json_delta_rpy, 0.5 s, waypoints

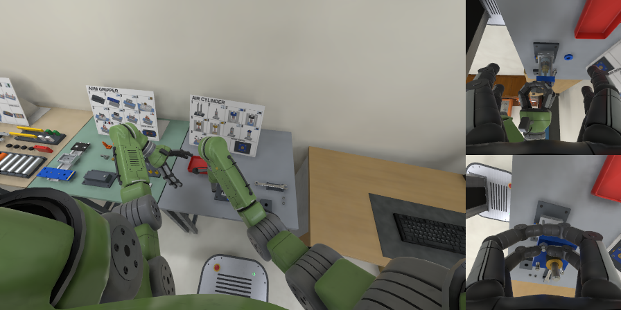R 430 123 150, 0 0 -100, 97 26 0, 0, tips 18 -5 129, 18 4 129, -18 12 130, -18 -12 131. L 449 281 202, 0 -65 -76, 100 0 0, 126, tips 18 74 147, 18 -74 147, -18 -74 147, -18 74 147. Base. Camera 105 13 833, 58 8 -81, 14 -99 0

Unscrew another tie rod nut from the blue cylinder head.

{"right": {"position": {"x": -10.9, "y": -8.7, "z": 0.4}, "rotation": {"roll": 0.0, "pitch": 0.1, "yaw": 44.5}, "thumb": {"thumb_x": 0.0, "thumb_y": 17.0, "thumb_z": -14.0}, "index": {"index_x": 0.0, "index_y": -26.9, "index_z": -23.9}, "middle": {"middle_x": 0.0, "middle_y": -30.0, "middle_z": -25.1}, "ring": {"ring_x": 0.0, "ring_y": 31.0, "ring_z": -26.1}}, "left": {"position": {"x": 0.2, "y": 0.1, "z": -0.1}}}
